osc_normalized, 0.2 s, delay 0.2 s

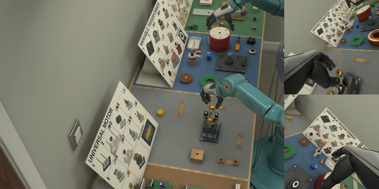R 419 -209 1048, 0 0 -100, 100 0 0, 96, tips 15 -12 123, 21 106 124, 4 106 125. L 390 262 1009, 0 0 -100, -87 50 0, 32, tips 15 -23 124, 24 -70 126, 7 -71 126. Base. Camera 262 1402 2280, 25 -65 -72, -96 -26 -10

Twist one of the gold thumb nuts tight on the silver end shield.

[0.000, 0.000, 0.000, 0.000, 0.000, 0.000, -1.00, 0.000, 0.000, 0.000, 0.000, 0.000, 0.000, 0.000, 0.000, 0.000, 0.004, 0.096, 0.008, -0.001, -0.002, 0.429, 0.34, 0.000, 0.000, 0.000, 0.000, 0.000, 0.000, 0.000, 0.000, 0.000, 0.000, 0.000, 0.000]
